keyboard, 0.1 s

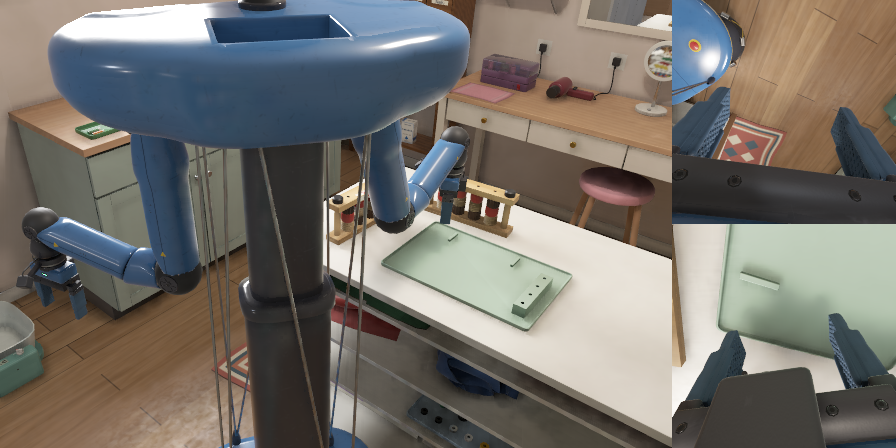R 332 862 1497, 0 100 0, -20 0 -98, 80. L -623 904 1103, 0 100 0, -90 0 43, 94. Base. Camera 1768, 1 52 86, 100 -2 0

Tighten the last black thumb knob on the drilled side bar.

R> d1 f2 s4
